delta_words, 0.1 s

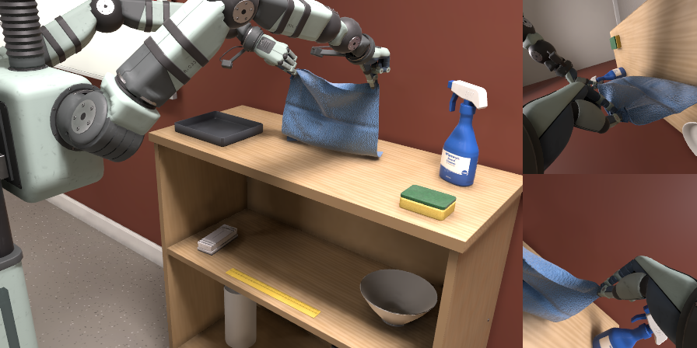R 266 275 1198, 26 92 30, 63 -40 67, 0, tips 12 32 106, 14 43 105, 5 37 54, -8 35 48. L 83 282 1322, 67 62 40, -54 4 84, 0, tips 13 -32 103, 14 -44 104, 6 -37 53, -8 -36 47. Camera 1361, 0 39 92, 100 -1 0

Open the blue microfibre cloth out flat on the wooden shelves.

R right 19 up 29 away 21 tipaway 3 cw 1 tipright 3 open 1t501514496i502490496m500500500r500500500 L right 19 up 29 away 19 tipaway 6 ccw 4 tipright 7t500493498i501506497m500500500r500500501
